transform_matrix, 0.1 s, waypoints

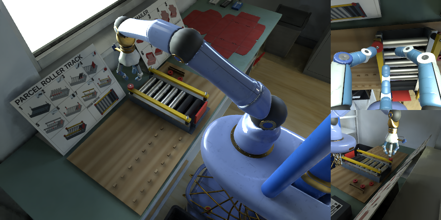R 639 7 167, -1 0 -100, -56 -83 1, 39, tips 0 -28 146, 24 14 147, -24 14 146. Base. Camera 78 549 900, 35 -50 -79, -82 -57 0
matrix: 0.829 -0.559 -0.006 0.639 -0.559 -0.829 -0.004 0.007 -0.002 0.007 -1.000 0.167; gripper: 0.039; thumb: 0.000 -0.028 0.146; index: 0.024 0.014 0.147; middle: -0.024 0.014 0.146
base: 0.000 0.000 0.000

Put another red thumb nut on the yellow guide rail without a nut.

matrix: 0.999 -0.046 -0.006 0.636 -0.046 -0.999 -0.012 -0.021 -0.006 0.013 -1.000 0.185
